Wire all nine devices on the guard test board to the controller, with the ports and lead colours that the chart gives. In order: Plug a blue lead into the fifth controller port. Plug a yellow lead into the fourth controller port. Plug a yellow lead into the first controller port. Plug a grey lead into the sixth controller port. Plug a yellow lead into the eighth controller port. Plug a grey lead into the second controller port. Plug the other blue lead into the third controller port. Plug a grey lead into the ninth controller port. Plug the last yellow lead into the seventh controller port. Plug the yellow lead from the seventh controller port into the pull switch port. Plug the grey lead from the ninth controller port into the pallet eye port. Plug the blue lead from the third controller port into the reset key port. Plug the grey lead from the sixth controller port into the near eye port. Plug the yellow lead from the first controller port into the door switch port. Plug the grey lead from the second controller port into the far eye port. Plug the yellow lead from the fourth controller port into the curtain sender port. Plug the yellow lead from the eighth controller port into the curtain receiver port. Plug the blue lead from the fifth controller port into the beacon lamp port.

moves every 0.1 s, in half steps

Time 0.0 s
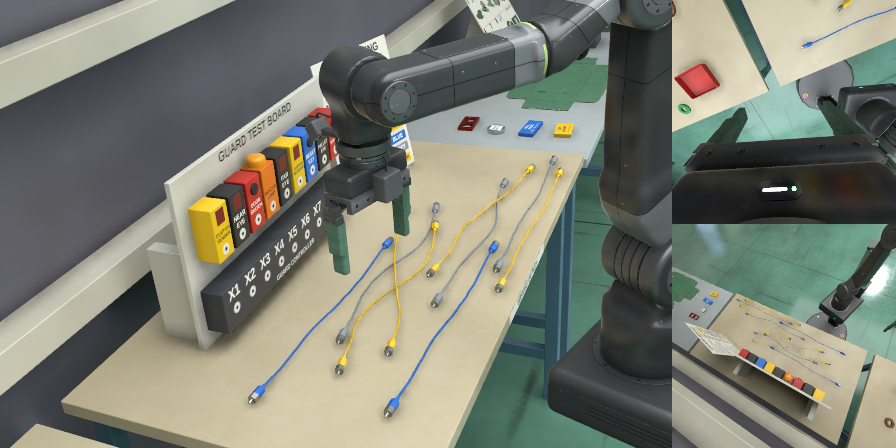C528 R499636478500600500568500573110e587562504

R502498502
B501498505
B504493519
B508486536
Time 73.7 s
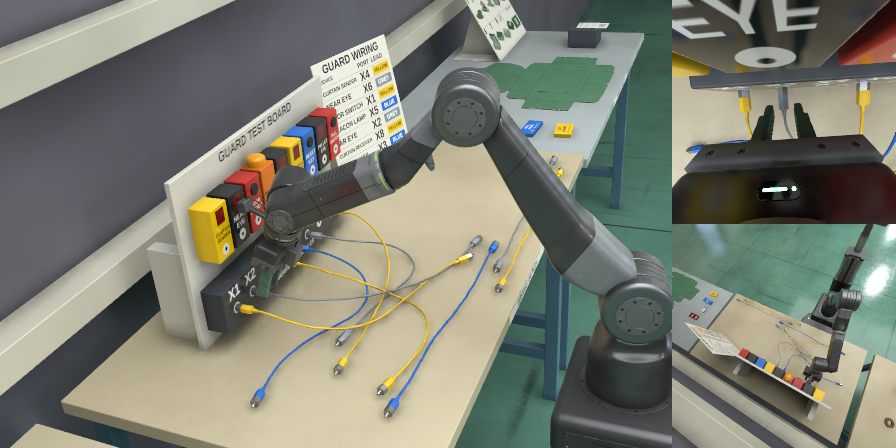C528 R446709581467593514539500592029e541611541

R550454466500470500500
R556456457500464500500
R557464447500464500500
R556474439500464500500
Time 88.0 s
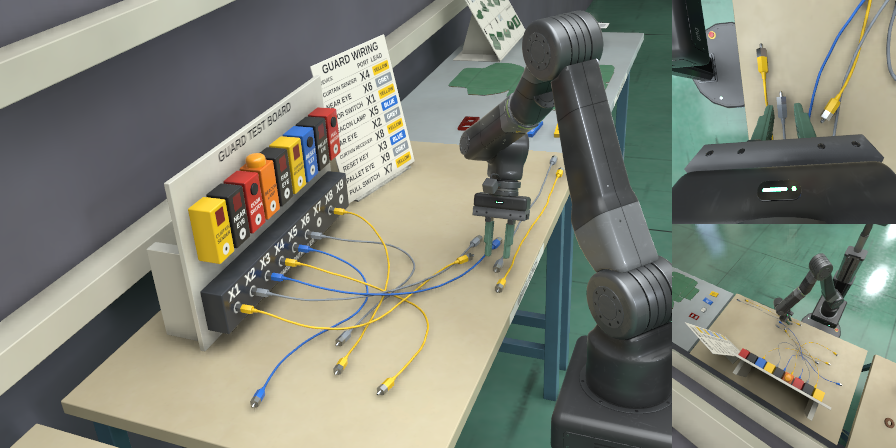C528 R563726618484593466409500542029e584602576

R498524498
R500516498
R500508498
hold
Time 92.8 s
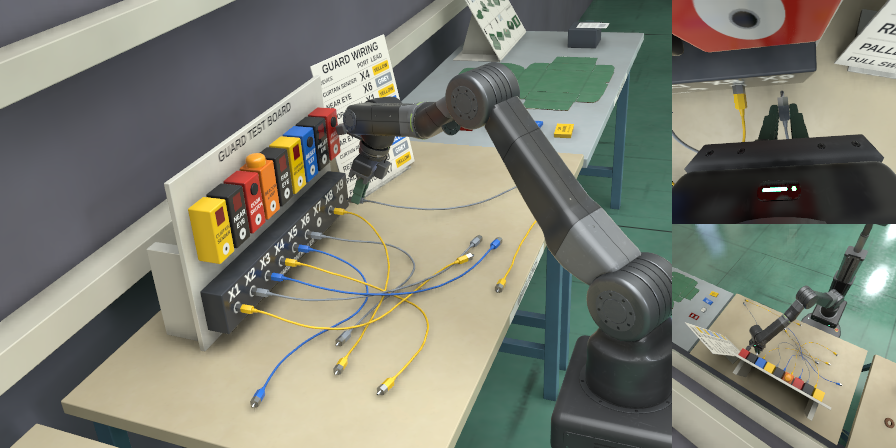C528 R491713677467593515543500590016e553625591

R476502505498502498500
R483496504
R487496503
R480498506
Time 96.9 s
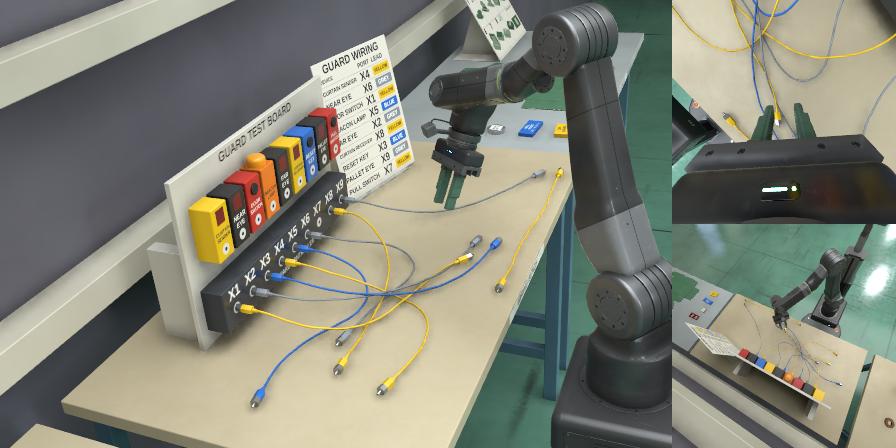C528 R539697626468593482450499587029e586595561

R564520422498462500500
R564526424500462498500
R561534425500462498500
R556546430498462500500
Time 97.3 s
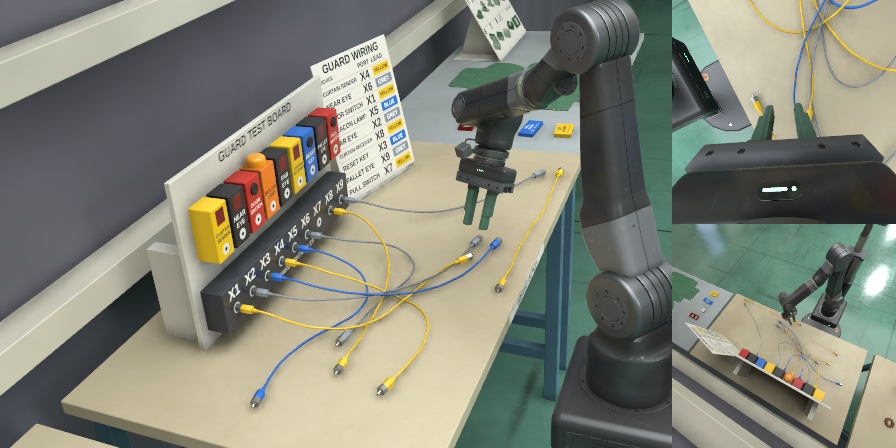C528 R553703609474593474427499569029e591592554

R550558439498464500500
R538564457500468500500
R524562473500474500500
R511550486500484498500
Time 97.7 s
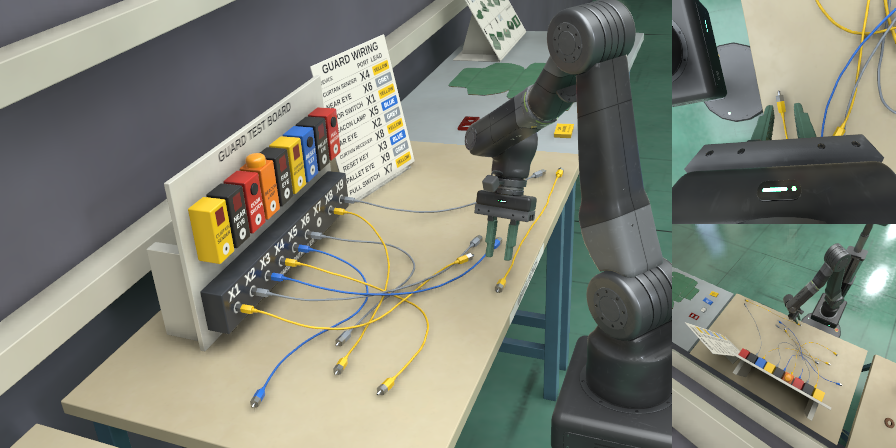C528 R562717599481593467413499549029e589594558

R503532495500494498500
R500516498500498500500
R500506500
hold
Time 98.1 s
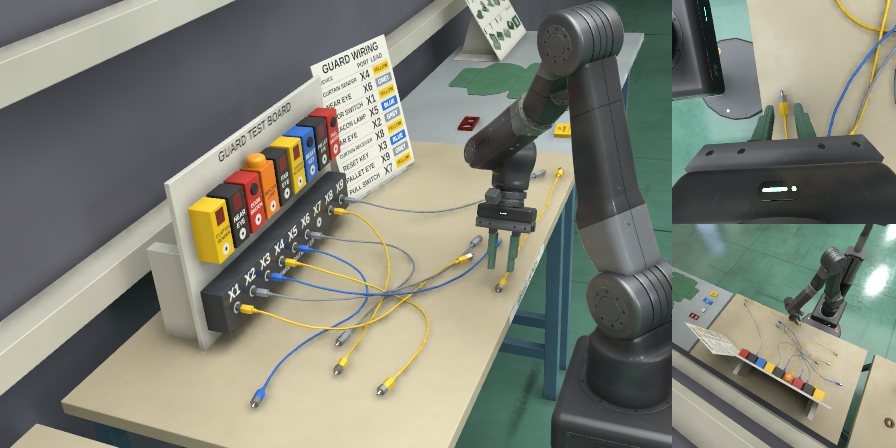C528 R562722599483593467411500546029e587595561

hold
R501510496500498500500
R501522496500494500500
R501528496
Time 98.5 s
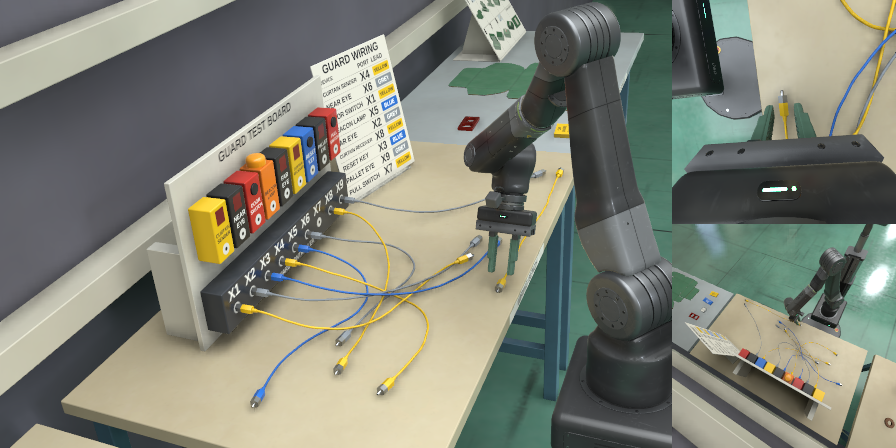C528 R562724599483593466410500544029e586596563

R500528498
R500524498
R500518498
R500510498
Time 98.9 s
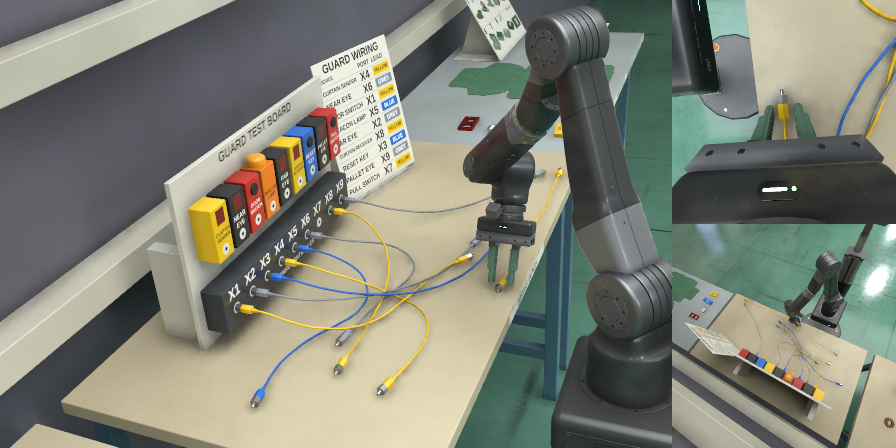C528 R562730599483593466410500544029e583598567

hold
hold
R500498498500498500472
hold
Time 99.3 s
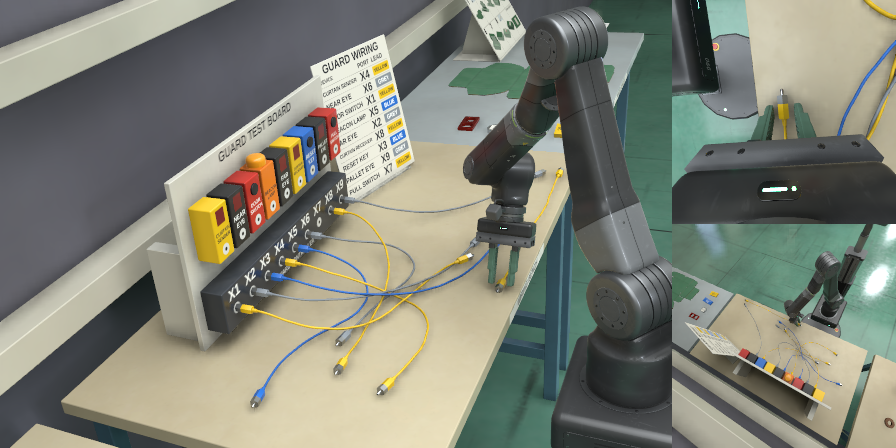C528 R562730599484593466410500543029e583598568

hold
hold
hold
hold
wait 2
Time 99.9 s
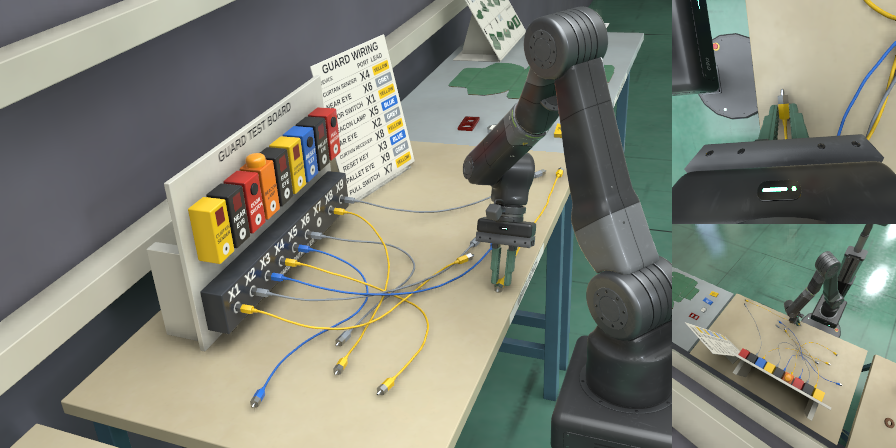C528 R562730599484593466410500543016e583598568

R500482498500502500500
R498464500500506500500
R487450505502514500500
R475444513500524500500
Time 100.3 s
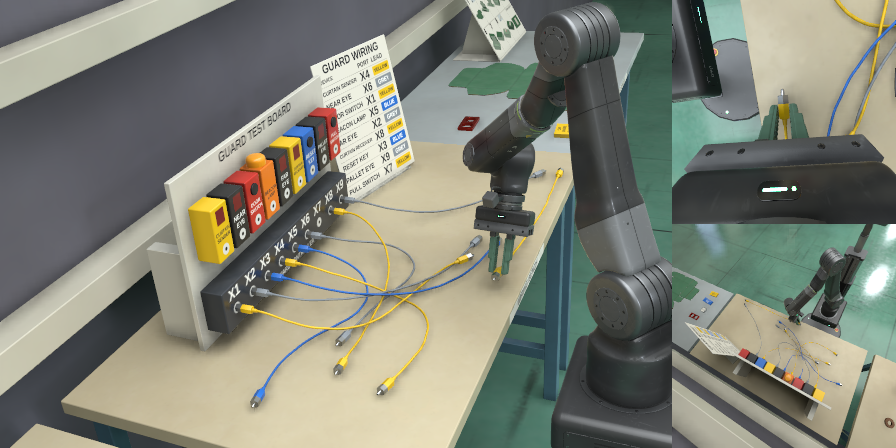C528 R560722600481593468413500550016e586596562

R461444520500532500500
R449450526500534500500
R440456530500534500500
R437462533500536500500
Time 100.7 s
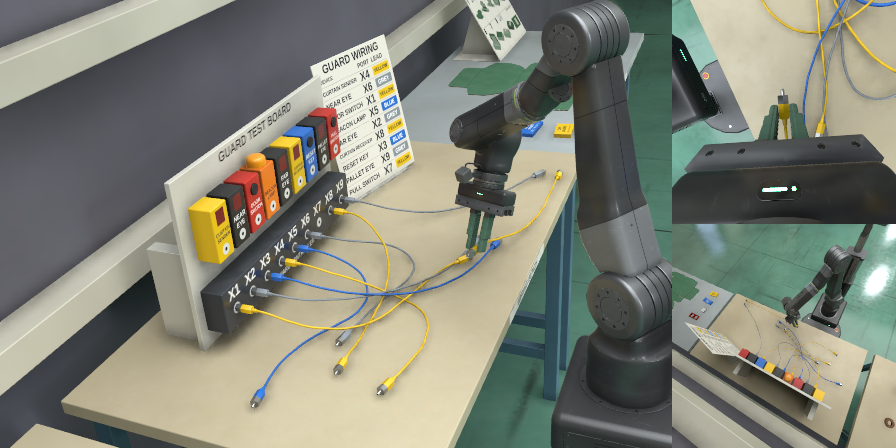C528 R549711606474593474429500571016e588594557

R437470535500536502500
R436476539500534502500
R434480541500534500500
R432484540502536500500
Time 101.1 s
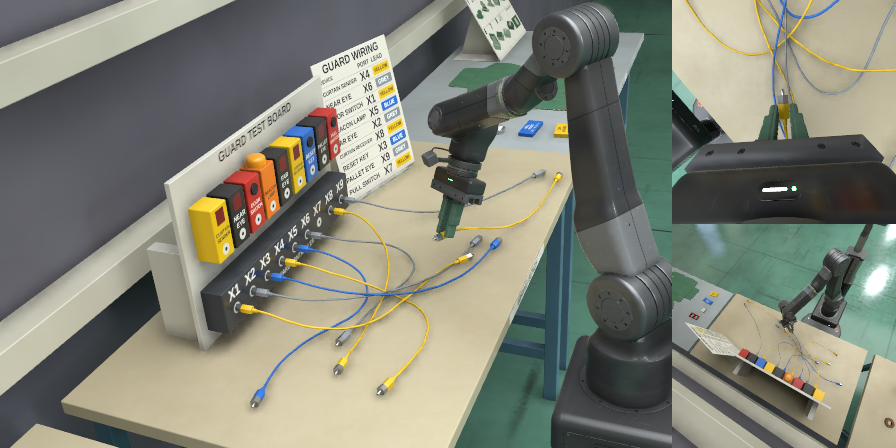C528 R534706615468593481451501587016e584595558

R434488539502536500500
R436492541500536502500
R433494543500534502500
R433496543502534500500
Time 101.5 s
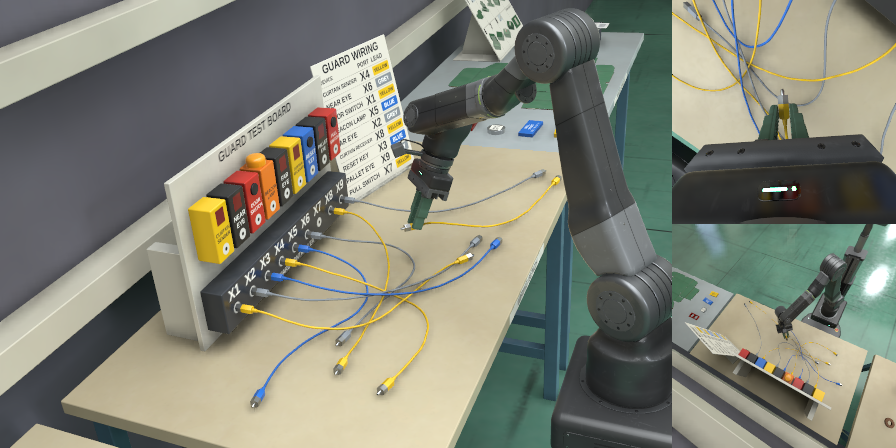C528 R519705624464593490476501597016e578597562

R436498541502536500500
R436500541502536500500
R435502543500534500500
R437502544500534502500
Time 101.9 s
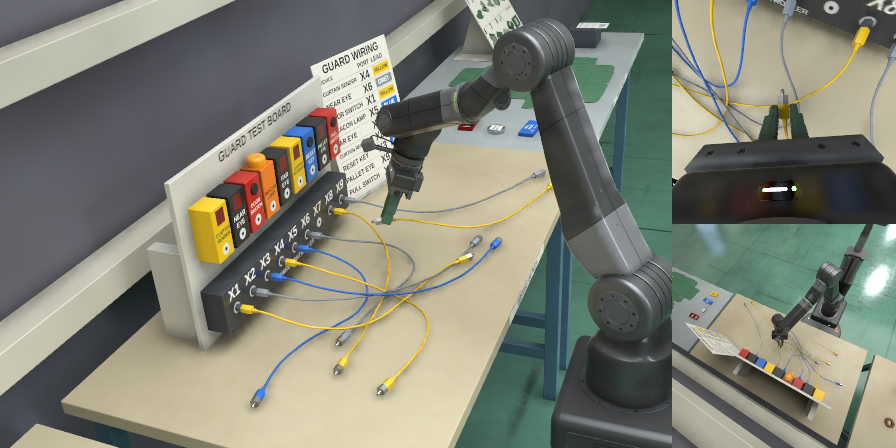C528 R505705634463593500502501600016e570601566

R438502542502536502500
R438504542502536500500
R436510539502534500500
R438514540502534500500
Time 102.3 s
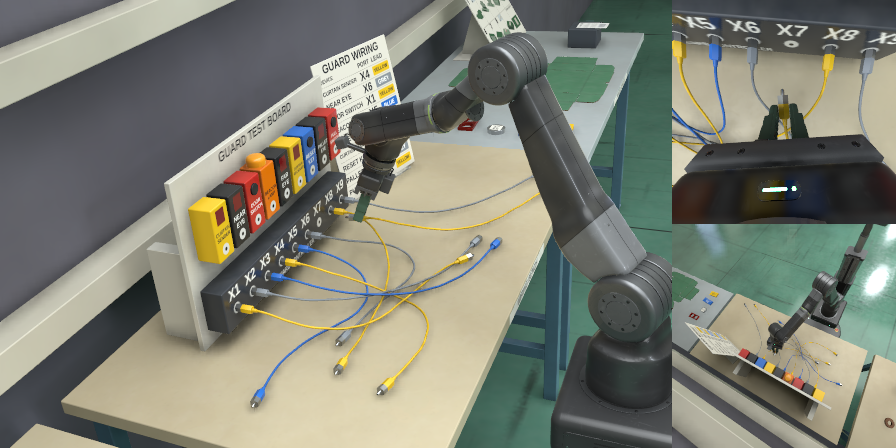C528 R490708643465593511529500596016e561607570

R446520533502530500500
R453524527500522500500
R466520517500512502500
R477512509
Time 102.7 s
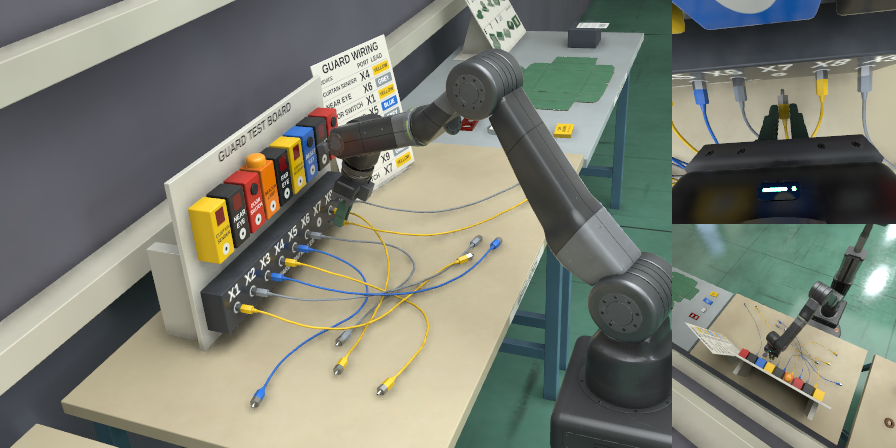C528 R481712649466593515542501591016e552614575

R489504504
hold
R500500498
hold
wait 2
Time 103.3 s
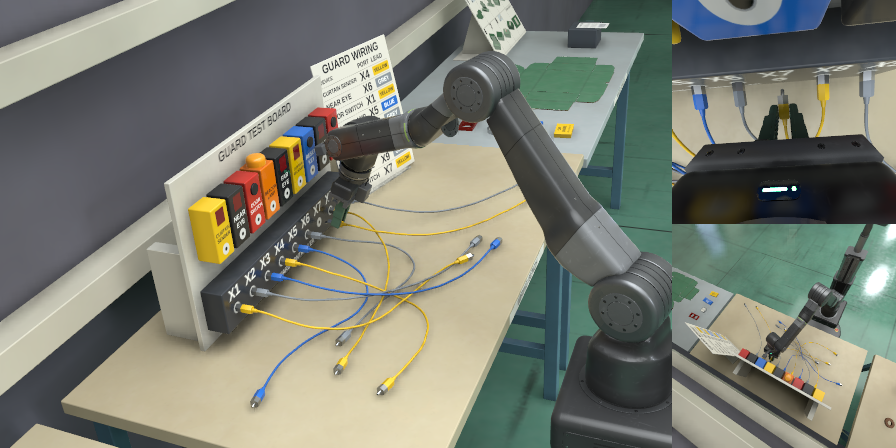C528 R480713649466593515542501591016e551616575

R491498502500500498500
R481500504499500496500
R479500504
R485498505
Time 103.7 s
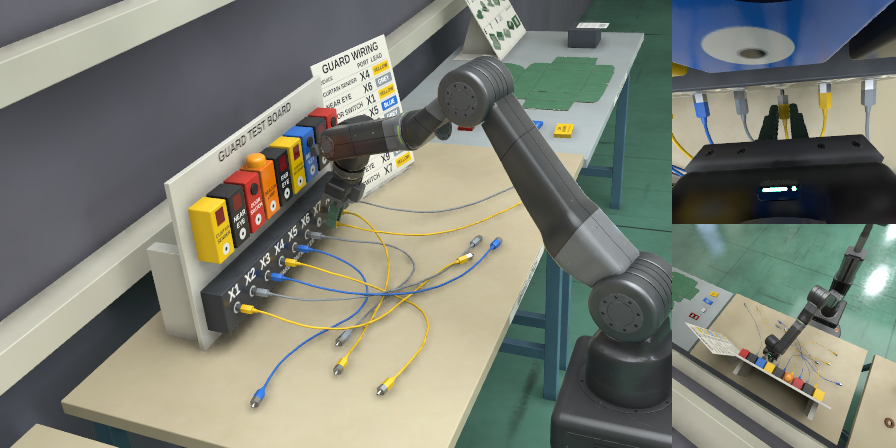C528 R476713650468594515542500591016e548618576

R487496505
R484500507
R482500508
R480500508
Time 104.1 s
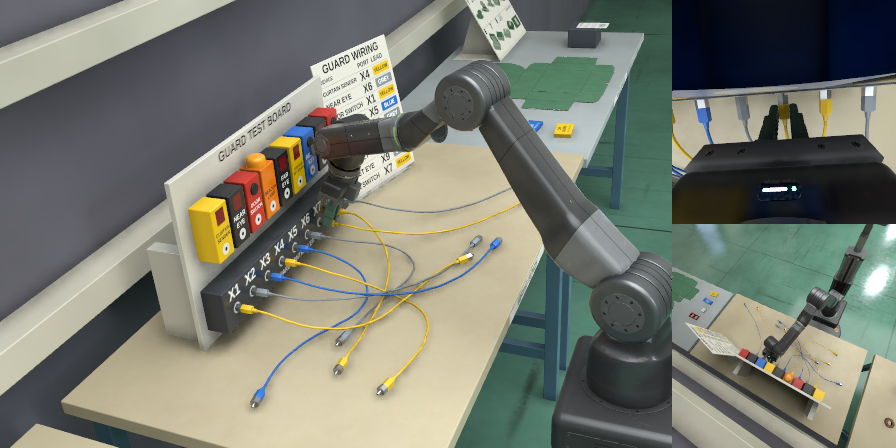C528 R474713651469594514542500591016e546620577

R487500505
hold
hold
R496498501
R504498499
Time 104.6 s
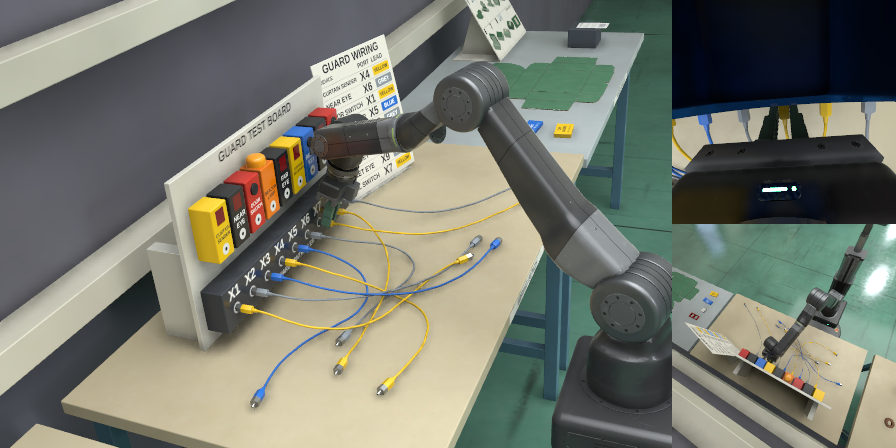C528 R474713651469594514542500591016e546620577

R505498497
R505496497
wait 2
R505496497500500500513
hold
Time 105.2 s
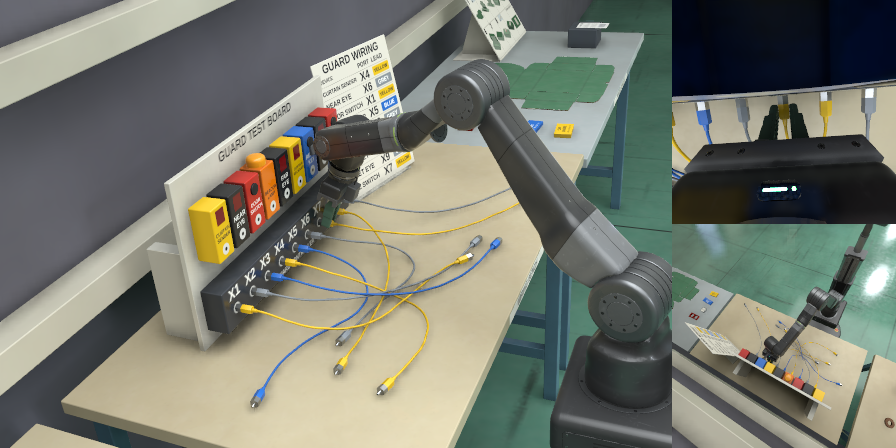C528 R474713651468593515542500591016e547619577

hold
hold
hold
hold
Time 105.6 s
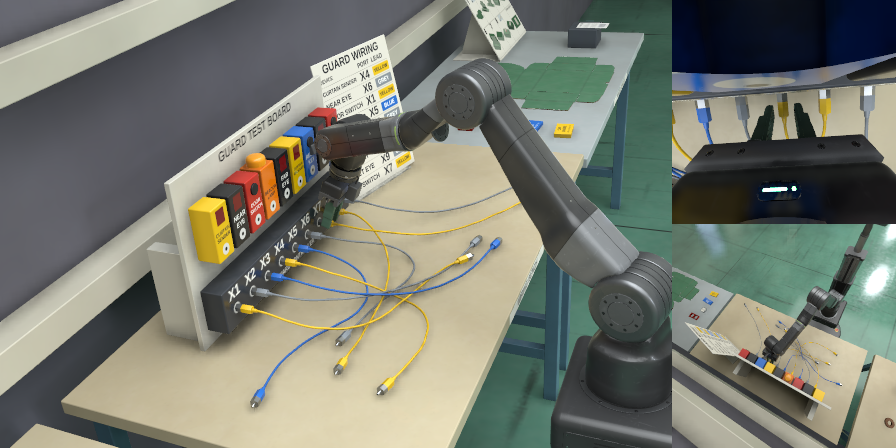C528 R475713651468593515542500591029e547619577

R505492495
R519478490500502500500
R536464487500512500500
R552456489500524500500
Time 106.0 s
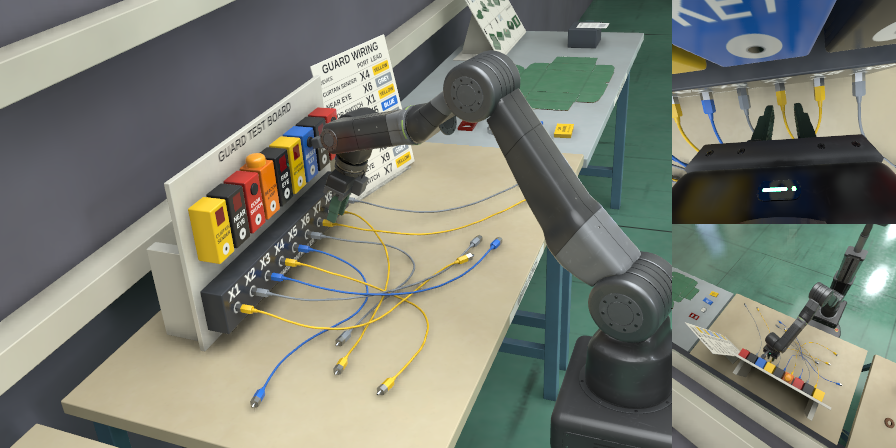C528 R479709650468593516546500589029e551615574

R562454495500532500500
R572456506502536500500
R579462513500538500500
R582466518500538500500
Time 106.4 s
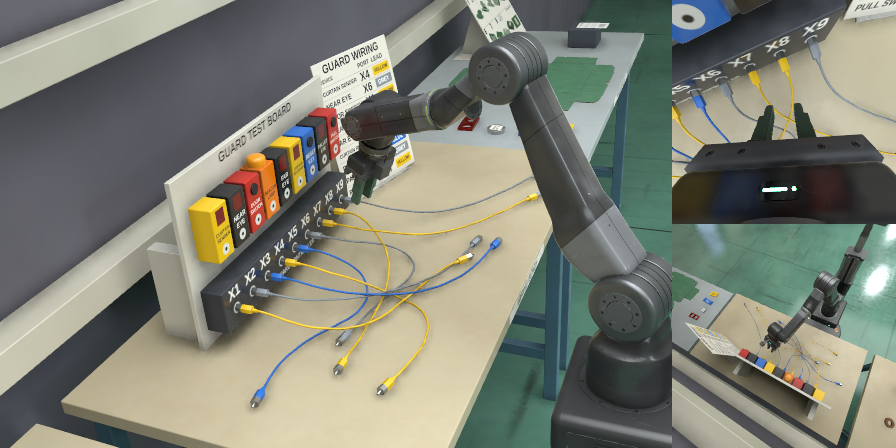C528 R494700651473593524567500574029e561607569

R581472522500536500500
R582476526500538498500
R584480529500538498500
R584484529500538500500
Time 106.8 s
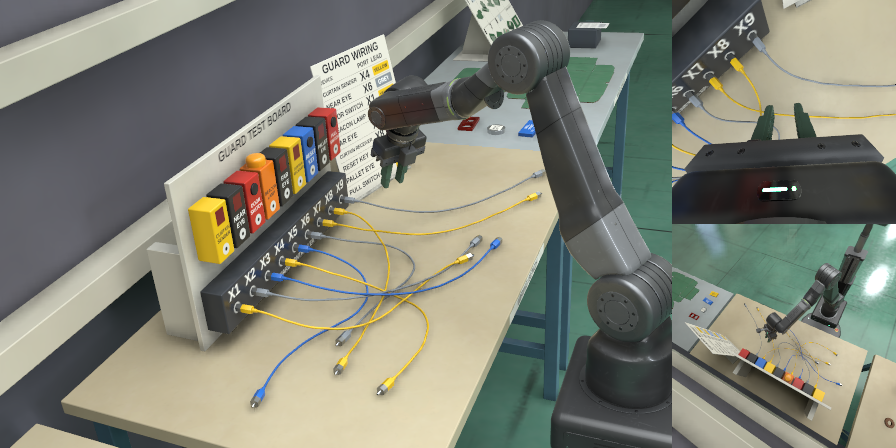C528 R514694658482593531587500549029e569602567

R583488530500538500500
R583490532502538498500
R583492532502538498500
R583494532500538500500
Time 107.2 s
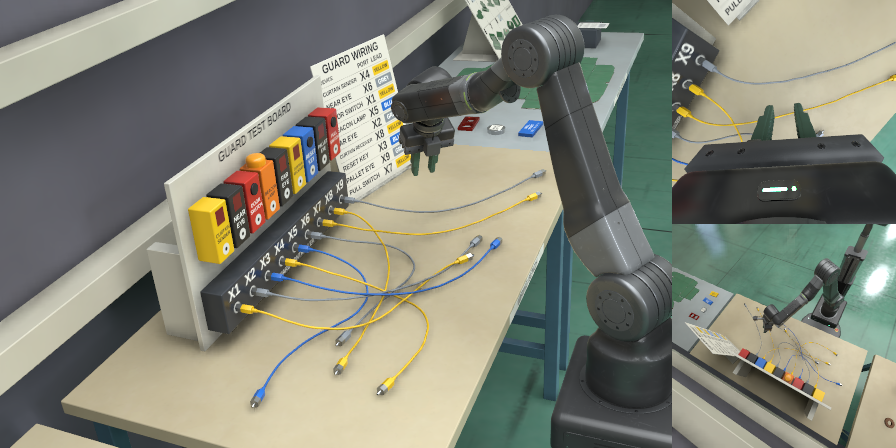C528 R533692665492593536598500521029e574601568

R585498533500538500500
R585500535502536500500
R583502532502536498500
R581504532500538498500
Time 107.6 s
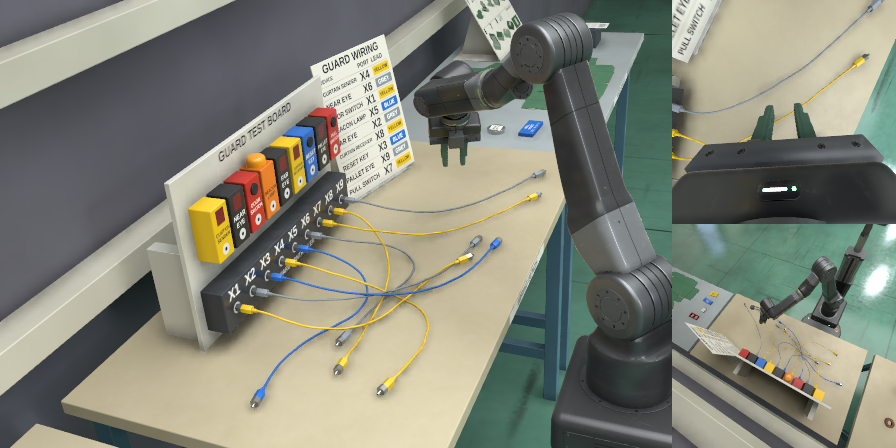C528 R551693673503593537600500493029e579601572

R581508534500538500500
R583510534500538500500
R581512534500538498500
R579516534502538498500
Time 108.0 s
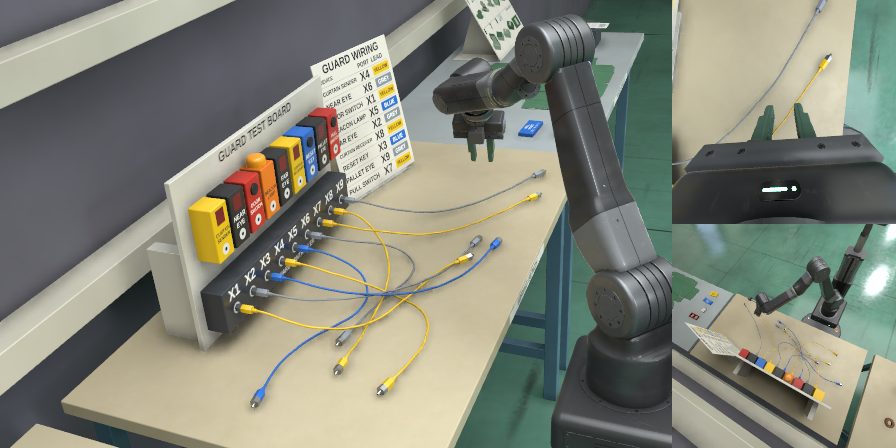C528 R569696681513593534593500464029e581604579

R579520532502538500500
R577522531500538500500
R575530531500538498500
R571536530502538498500
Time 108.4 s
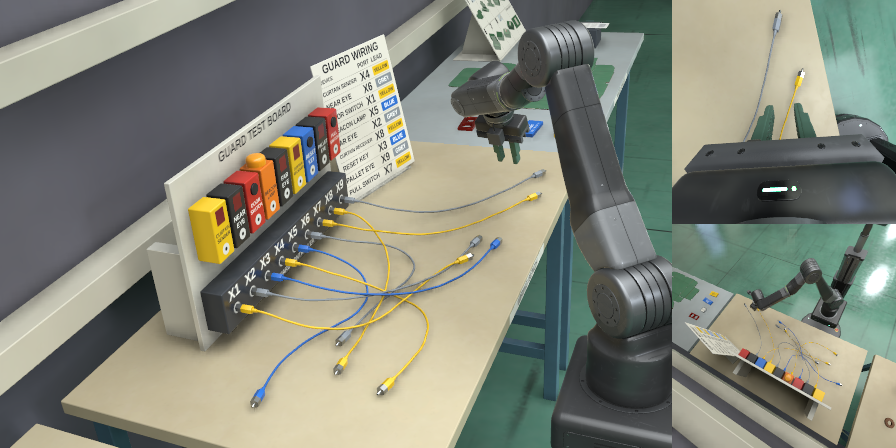C528 R586702689523593529579500439029e584609588

R570542528502536498500
R566548527500536500500
R553554520500536500500
R536558512500532498500
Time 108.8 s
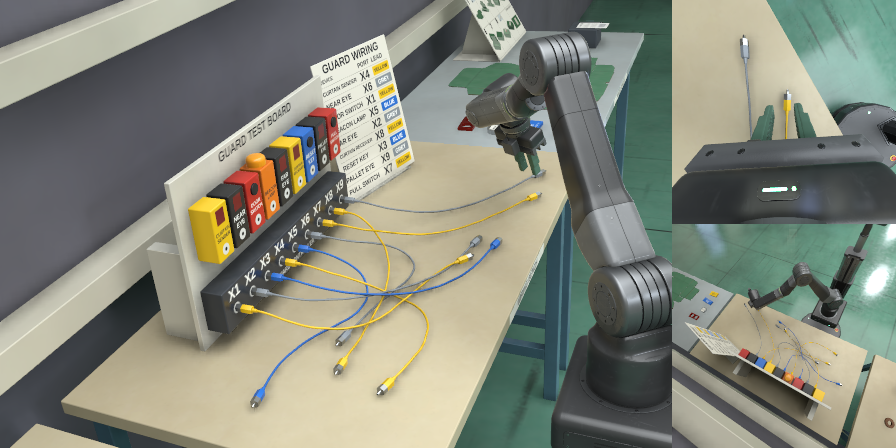C528 R597712694529593523562500421029e587616599

R521552505500524498500
R510538500502512500500
R502522498
R498508498
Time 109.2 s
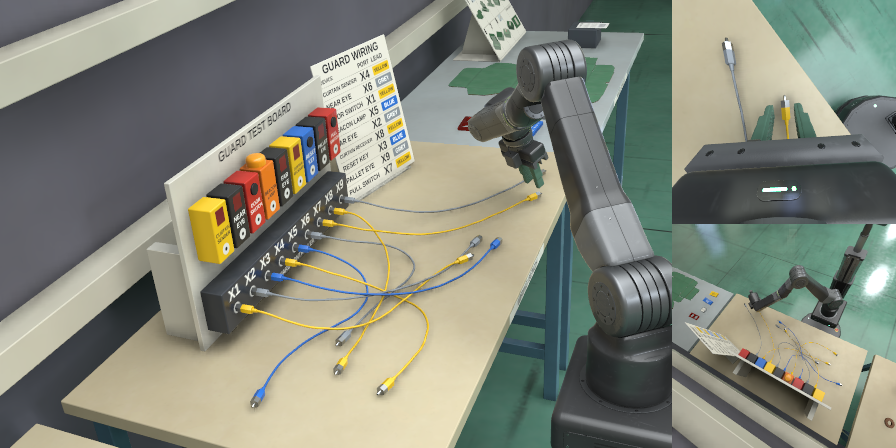C528 R600722695532593520552500415029e586621604

R498502498
R500500498500500500500
hold
hold
hold
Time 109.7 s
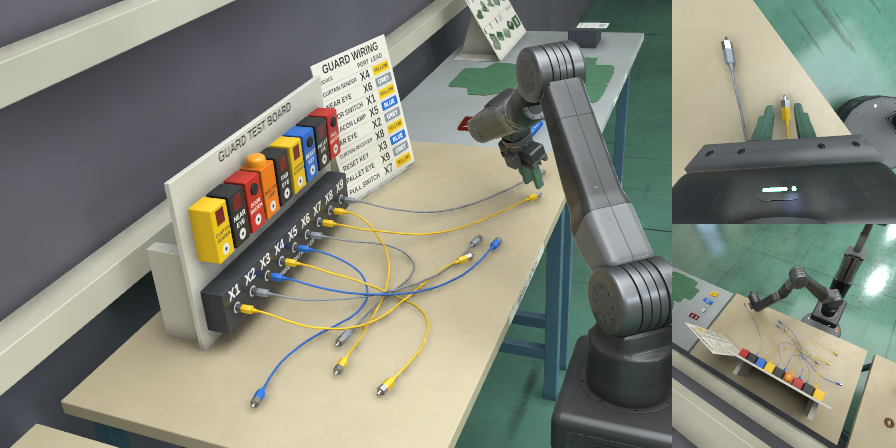C528 R600722695532593520552500415029e586621604

R499508496
R497520495
R499528496
R501528496
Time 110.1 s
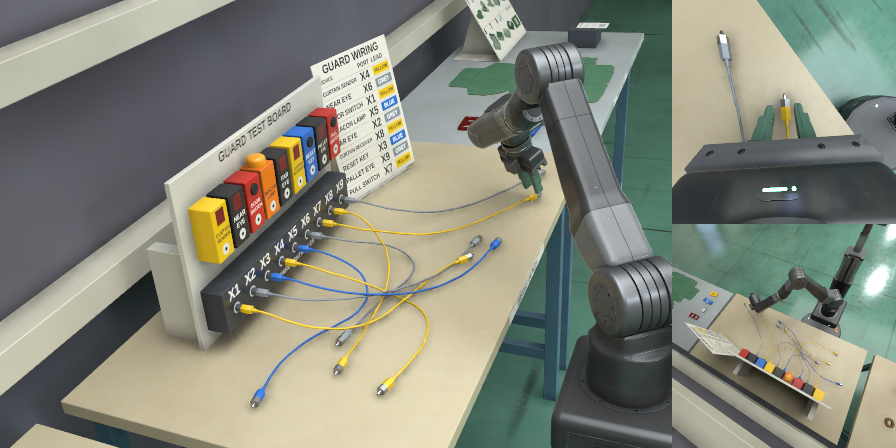C528 R600726695532593520553500415029e586623605

R501522496500502500500
R500516498
R500508498
hold
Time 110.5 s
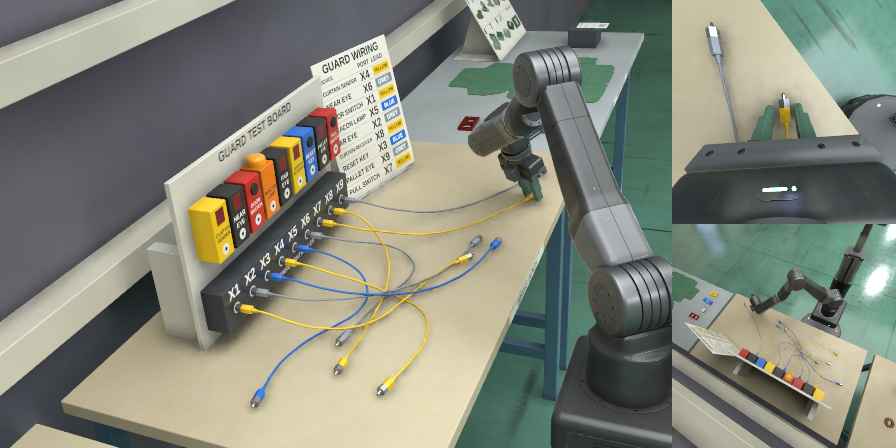C528 R600730695532593519552500414029e585625607

hold
R500498498500500500472
hold
hold
hold
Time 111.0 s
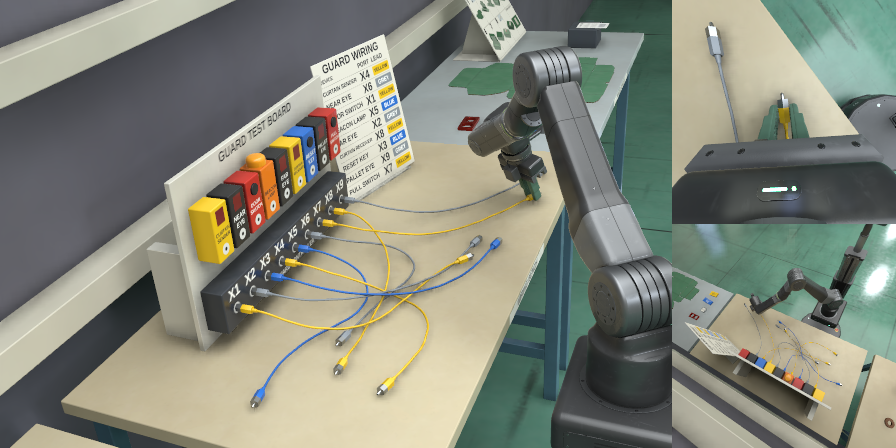C528 R600730695532593519552500414016e585625607

hold
hold
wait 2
R500480498500498500500
R498462498500494500500
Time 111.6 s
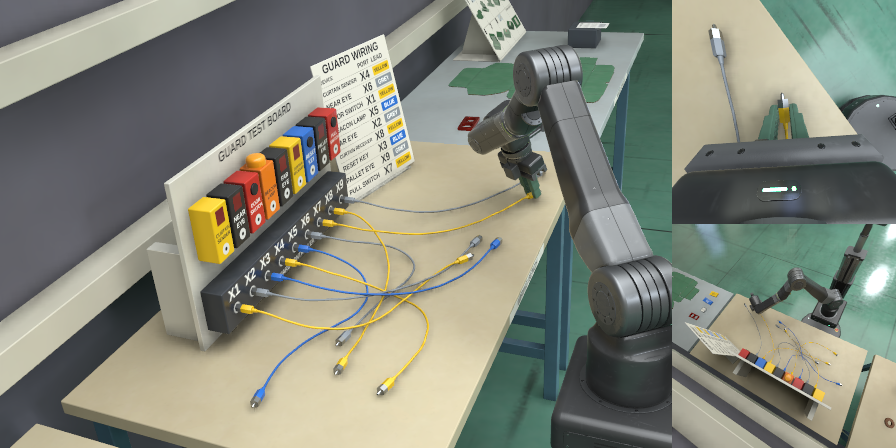C528 R600728695532593519553500415016e585624606

R491448496502484500500
R481444494502474500500
R470442489500468500500
R462446488498466500500
